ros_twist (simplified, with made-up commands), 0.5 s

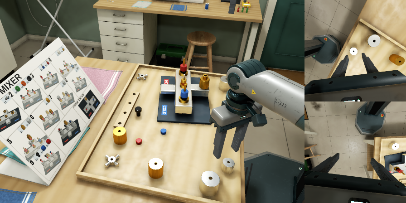R 475 -214 264, 0 0 -100, 0 100 0, 128. L 323 498 87, 1 -1 -100, 65 76 0, 54. Base. Camera 300 1063 687, 33 -71 -63, -91 -42 0

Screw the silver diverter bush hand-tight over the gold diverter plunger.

right_twist: {linear: {x: 0.001, y: 0.000, z: 0.000}, angular: {x: 0.00, y: 0.00, z: 0.00}}
right_gripper: {position: 0.128}
left_twist: {linear: {x: -0.008, y: 0.009, z: -0.026}, angular: {x: 0.00, y: 0.01, z: 0.12}}
left_gripper: {position: 0.054}
cmd_vel: {linear: {x: 0.000, y: 0.000}, angular: {z: 0.000}}
